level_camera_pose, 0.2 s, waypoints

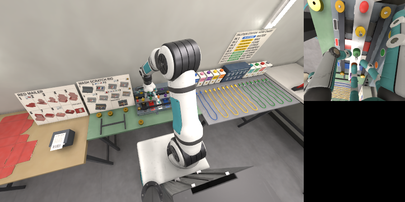R -11 686 549, 12 99 -3, 55 -4 83, 33, tips 0 -24 146, 113 -37 129, 15 20 147, -15 20 147, -113 -36 129. Base. Head -14 54. Camera 837, 0 81 58, 100 0 0
R497671387512599497555496583033t500500500i500500500m500500500r500500500l500500500 B500500500 E500500

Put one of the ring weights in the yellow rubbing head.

R495666381511599497552497585033m500500499
